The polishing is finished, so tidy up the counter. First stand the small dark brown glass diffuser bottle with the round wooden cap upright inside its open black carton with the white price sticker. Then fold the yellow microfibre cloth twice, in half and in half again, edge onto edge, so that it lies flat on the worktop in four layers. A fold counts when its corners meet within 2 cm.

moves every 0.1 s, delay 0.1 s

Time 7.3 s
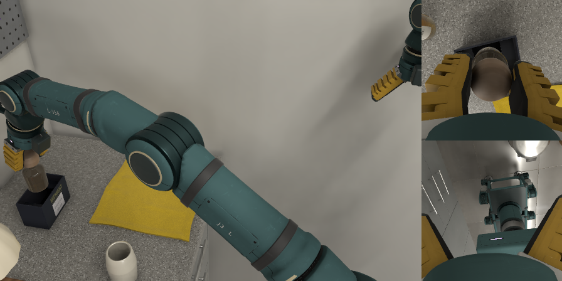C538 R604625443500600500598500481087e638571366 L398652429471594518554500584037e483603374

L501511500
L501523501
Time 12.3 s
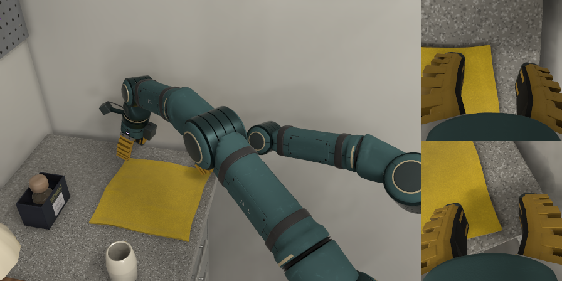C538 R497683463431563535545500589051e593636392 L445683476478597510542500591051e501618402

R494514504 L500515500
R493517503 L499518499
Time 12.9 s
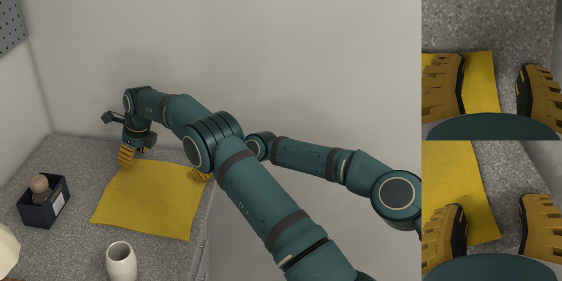C538 R495691465430562536546500589051e588646389 L445691476478597510542500591051e501622403

hold
hold
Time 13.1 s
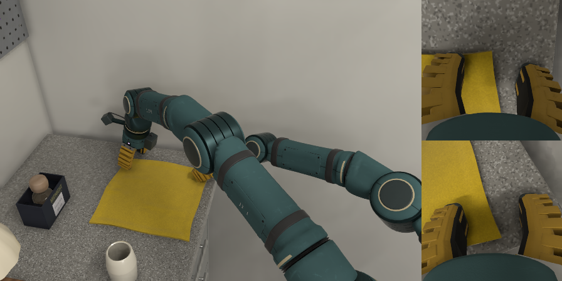C538 R495691465430561536546501589051e589646389 L445692476478597510542500591051e501622403

hold
R500503500501500499460 L500502501500500500460
R500503500501500499460 L500502501500500500460
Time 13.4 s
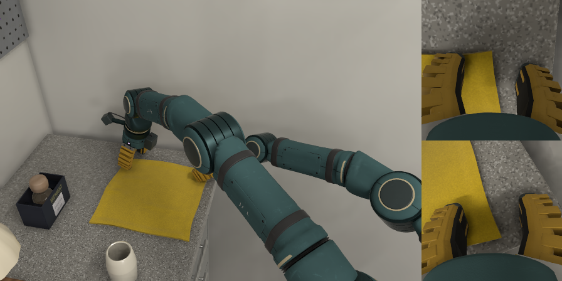C538 R495691465430561536546501589051e589646389 L445692476478597510542500591051e501622403

R499503500500499500460 L500502501500500500460
R500503501500499500461
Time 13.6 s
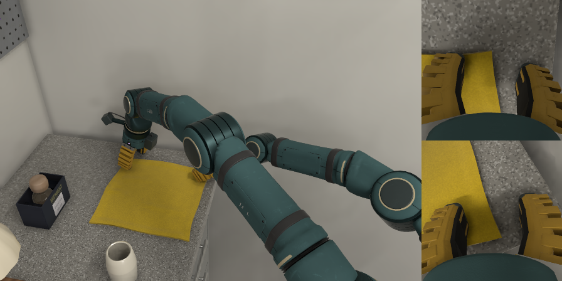C538 R495691465430561536546500589037e589646389 L445692476478597510542500591050e501622403

L500502501500500500464
hold
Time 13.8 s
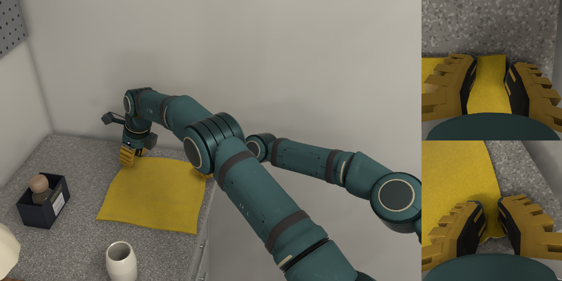C538 R495691465429561536545501589014e589646389 L445692476478597510542501591014e501622403

hold
R500504500500500499497
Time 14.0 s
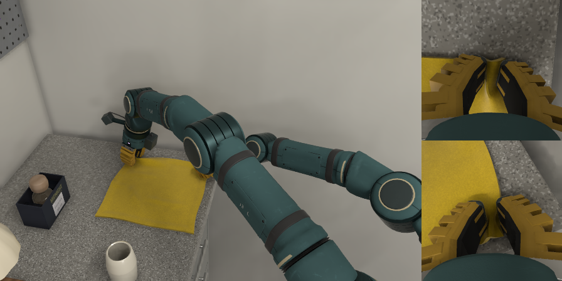C538 R495691465429561536545501589008e589646389 L445692476477597510542501591014e501622403

hold
R500504500500500499505
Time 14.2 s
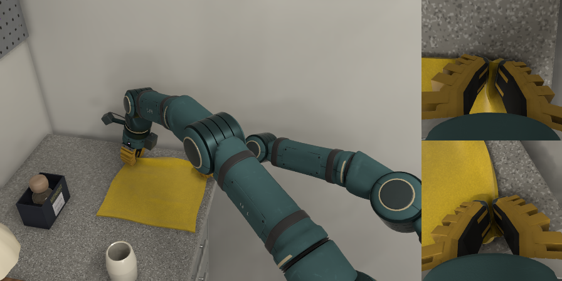C538 R495691465429561536545500589003e589646389 L445692476478597510542501591007e501622403

hold
hold
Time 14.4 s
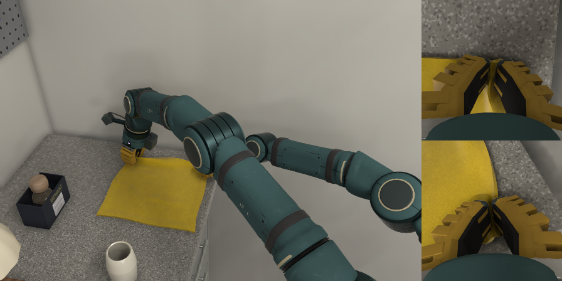C538 R495691465430561536546500589003e588646389 L445692476478597510542501591007e501622403

hold
R500504500
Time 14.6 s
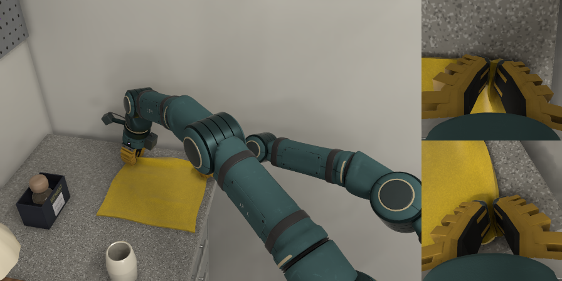C538 R495691465430561536546500589006e588646389 L445692476478597510542501591007e501622403

hold
hold
R498491495502499499500 L499489496502500498500
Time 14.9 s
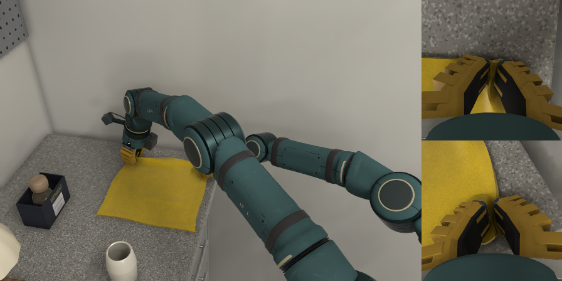C538 R495691465430561536546500589006e588646389 L445692476478597510542501591007e501622403

R497479490503499498500 L498477491503499497500
R498471488504498498500 L497470488503499497500
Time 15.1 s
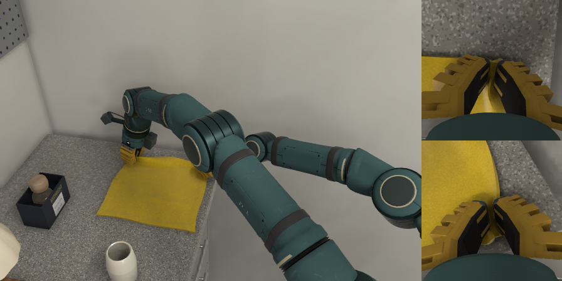C538 R494687463430561537545498589006e590640390 L444687474479597512542498591007e500617401

R499475488 L498475489502499497500
R499485494501499499500 L499486495
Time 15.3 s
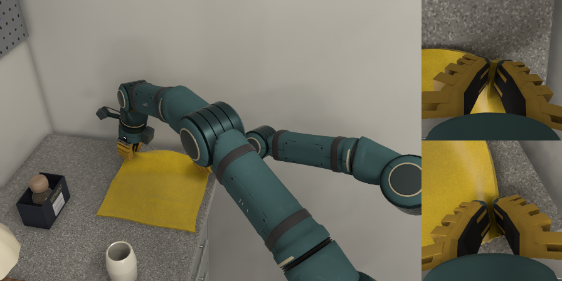C538 R494682461430561537544496590006e591636390 L444683472481597513542496591007e500614399

L500496499
hold
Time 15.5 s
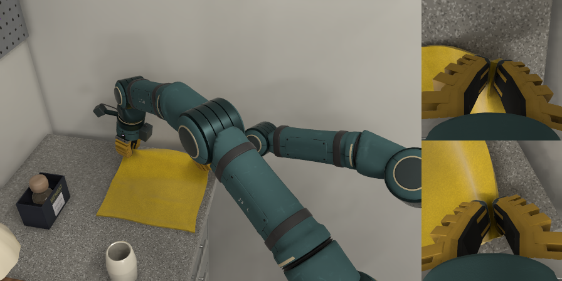C538 R494680460430562537543495590006e592632390 L444681471482597514541495591007e500611398

hold
hold
hold
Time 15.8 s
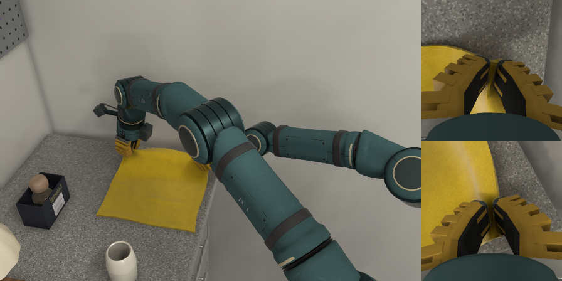C538 R494680460430562537543495590006e592632390 L444680471482597514541495591007e500611398

R497494489504498499500 L497494489503499497500
R495488476507496497500 L495488478506498495500
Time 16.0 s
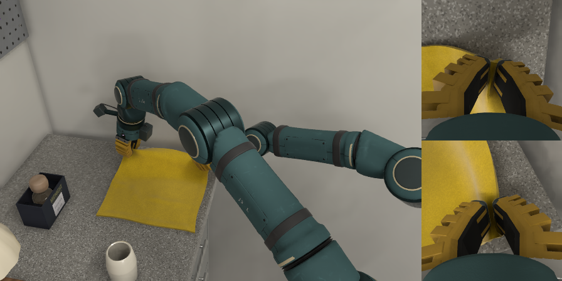C538 R494680460430561537543495590006e592632390 L444681471482597514541494591007e500611398

R493483466510495496500 L493482468509497493500
R493484463510495495500 L493483465509496491500
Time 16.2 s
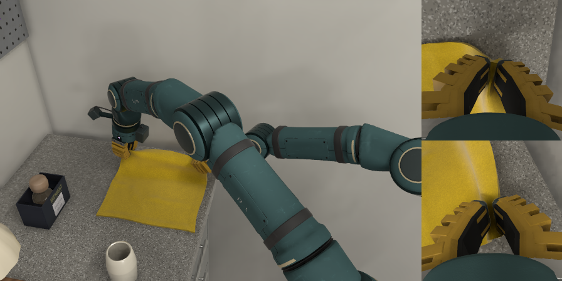C538 R492676452430560539539485591006e592620387 L442676463487597521538486591006e497602390

R493490462511494494500 L492488464509496490500
R492495460511494494500 L491494462510496490500
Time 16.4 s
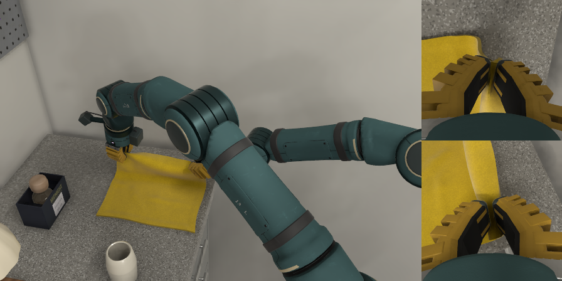C538 R491673446431560541536479591006e591615385 L441674458491596525535479591006e496598386

R492501459511494495500 L491501461511496490500
R492507461511494495500 L492507462510496490500
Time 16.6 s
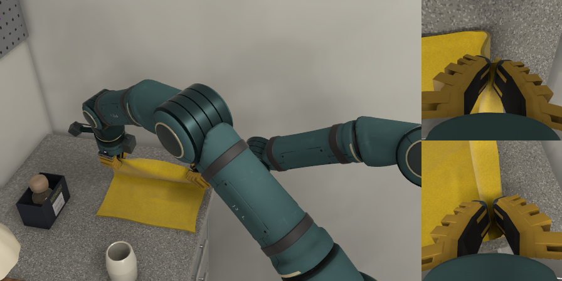C538 R489673435431558543529468590006e584604374 L439673448498594534529468590006e491592375

R493513465511494495500 L493513466509496490500
R493515470510495495500 L493515471508497492500
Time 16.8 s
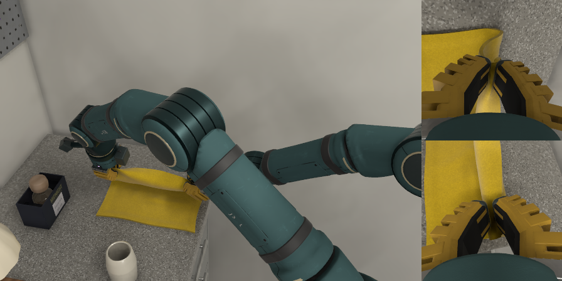C538 R488676428431557544524460589006e578600364 L438676441504591541524460588006e488590369

R495517476507497496500 L494517477506498494500
R496519481505498498500 L496518482505498495500
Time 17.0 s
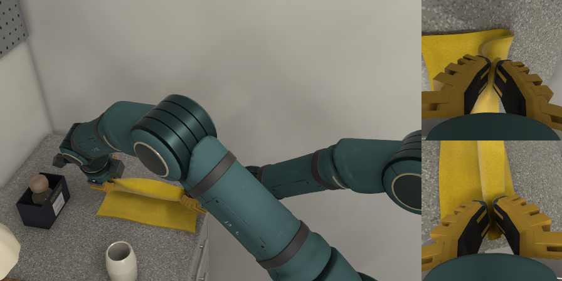C538 R487678423431557545521455587006e575600360 L437679436506589544521455587006e487590366

R497518487504498499500 L498519487503499496500
R498518489504498498500 L498518489503499497500
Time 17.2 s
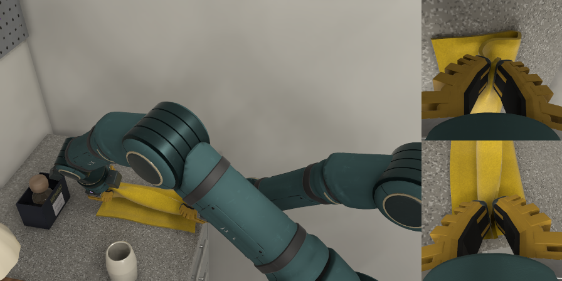C538 R486683419431556546519452586006e568602352 L436683432509588548518452586006e483592363

R499510493 L499511494
hold
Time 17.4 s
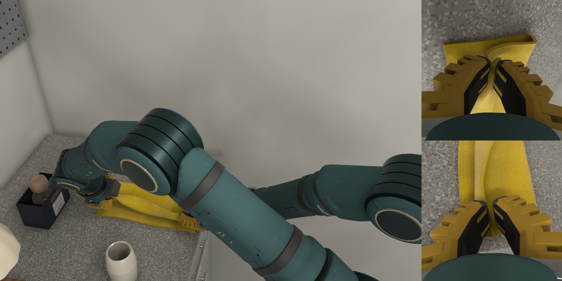C538 R486686417432556547517450585006e566604349 L436686431510587549517450585006e482594362

hold
R500500501
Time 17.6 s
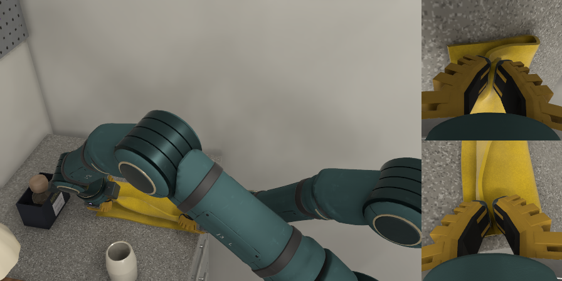C538 R486686417432556547517450585006e566604349 L436686431510587549517450585006e482594362

hold
hold
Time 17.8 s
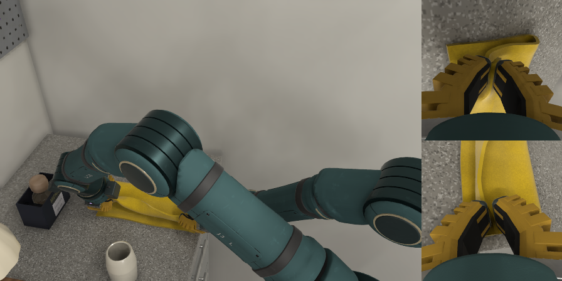C538 R486686417432556547517450585006e566604349 L436686431510587549517450585006e482594362

hold
hold
R500500500500500500522 L500500500500500500523
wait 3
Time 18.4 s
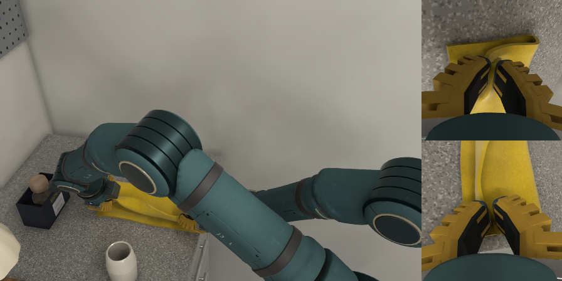C538 R486686417432556547517450585006e566604349 L436686431510587549517450585006e482594362

hold
hold
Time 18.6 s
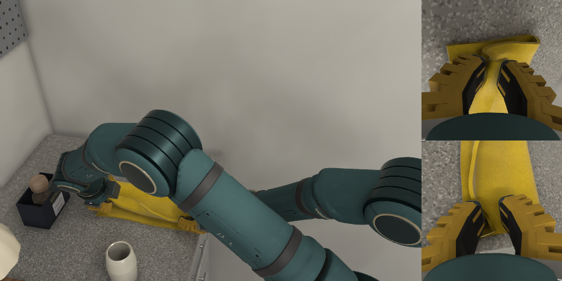C538 R486686417432556547517450585029e566604349 L436686431510587549517450585030e482594362

hold
hold
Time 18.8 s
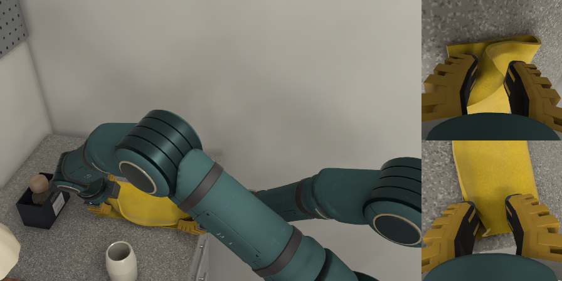C538 R486686417432556547517450585029e566604349 L436686431510587549517450585030e482594362

R498491490500500500540 L498491491500500500520
R497481482499500500540 L496481482500501500500
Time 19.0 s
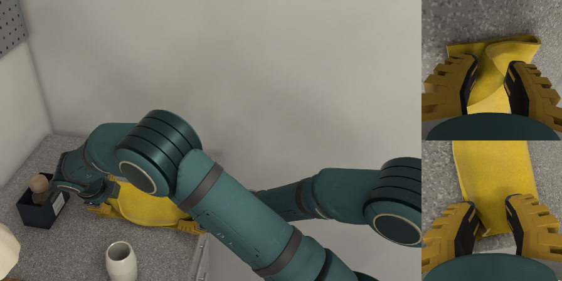C538 R486685417432556547517450585029e566603348 L436685430510587549517450585030e482593361

R502471479497499496540 L495473479499506502500
R512470487495499491540 L496473484498513503500
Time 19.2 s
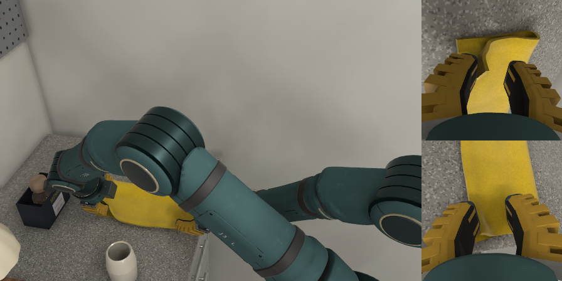C538 R486679411432558546516451586029e568598346 L435680425511587548521450584041e484589358

R524474504492498486540 L499481496497521505500
R533480516490497482540 L500489504497526506500
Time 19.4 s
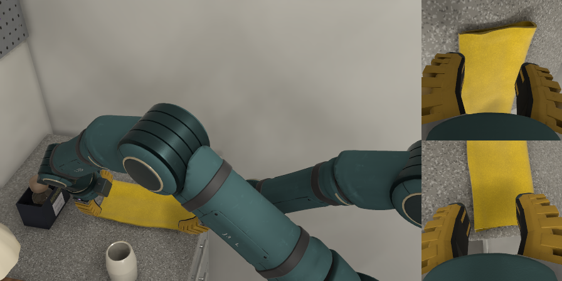C538 R490674411438566542511454588069e576591352 L434675423514588545534453582051e485588357

R540479526488496480500 L501493509497530508500
R544479528487495478500e553504553 L502494512497532508500
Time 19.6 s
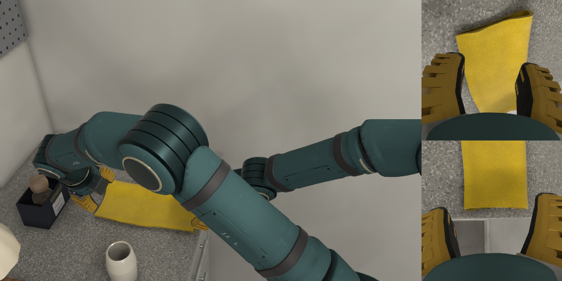C538 R498669416447577535503460592070e589589365 L434673425518590539553457573051e484590359

R546479527487495478500 L502496512496533509500
R546481524487495479500 L502500513496534509500e494517513
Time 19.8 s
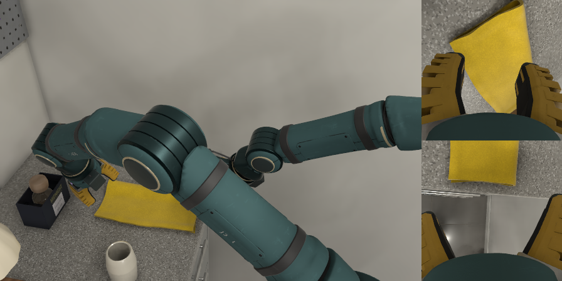C538 R507665422459587527494468595087e597590373 L435672428521592532571463559051e483592362

R546483523487496481500 L501506513496535509500e494519515
R545485523488497482500 L501511513496534509500
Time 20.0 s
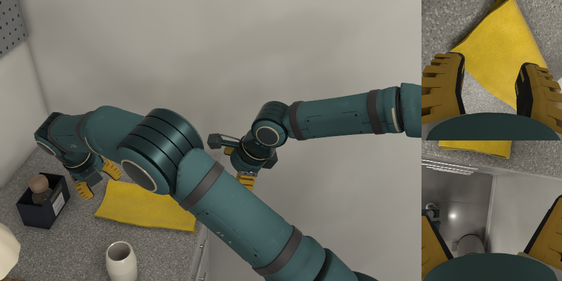C538 R514662425468593520489475596087e599591375 L435673430522594526583468545051e482594363

R543486521490497483500 L502515514496534509500
R544488520491497484500 L502518514496534509500
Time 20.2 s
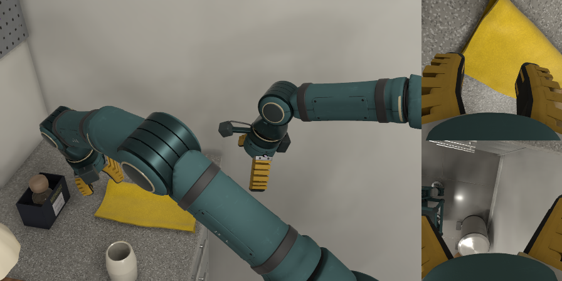C538 R523659430479597512484484597087e602593378 L435675432521596518594475524051e481598367

R541489518491497485500 L502517513497531508500
R535491515492498487500 L502514511497526507500
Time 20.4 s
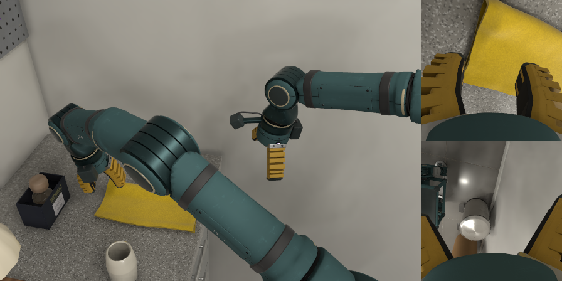C538 R534656435492600505480494598087e604595381 L436680436518598509598482496051e481604373

R524493511495498491500 L501510506498518505500
L500504503499508502500
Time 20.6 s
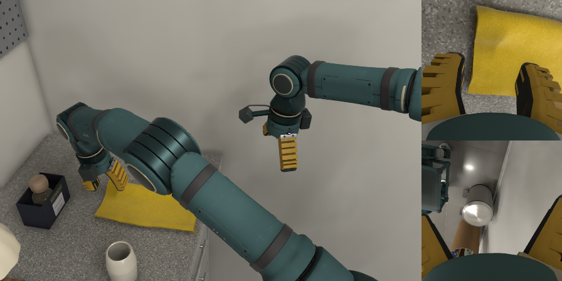C538 R540654438499600501478499598087e604597382 L436682438515599504597486482051e481607375

R503500501
L500500500
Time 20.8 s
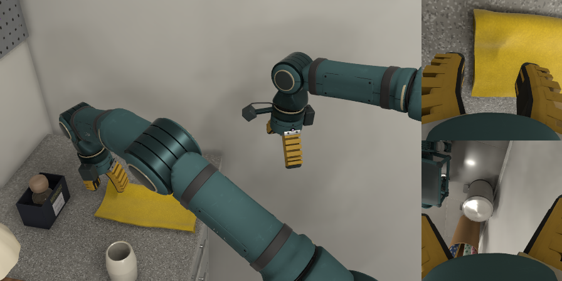C538 R540654438500600500478500598087e604597382 L436682438515599504597486480051e481607376

L501500500500500500492
L508498498501500501500
